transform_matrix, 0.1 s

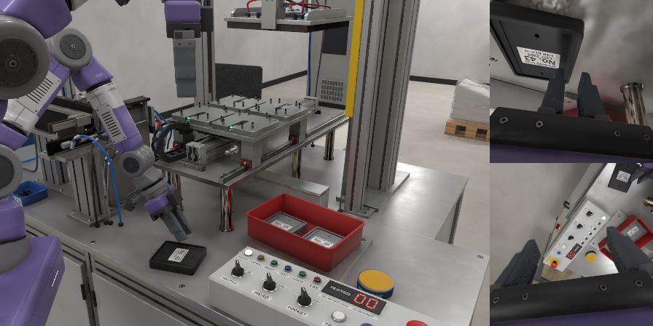R 429 4 505, 0 0 -100, 0 100 0, 94. L 416 301 52, 46 -22 -86, 43 90 0, 22. Camera 406 -690 641, 16 91 -37, 99 -17 0
right matrix: -1.000 -0.001 0.000 0.429 -0.001 1.000 0.000 0.004 0.000 0.000 -1.000 0.505; gripper: 0.094
left matrix: -0.776 0.431 0.460 0.416 0.368 0.902 -0.224 0.301 -0.512 -0.004 -0.859 0.052; gripper: 0.022

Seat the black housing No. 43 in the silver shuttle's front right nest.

right matrix: -1.000 -0.001 0.000 0.429 -0.001 1.000 0.000 0.003 0.000 0.000 -1.000 0.505
left matrix: -0.777 0.430 0.461 0.424 0.368 0.903 -0.222 0.298 -0.511 -0.003 -0.859 0.039
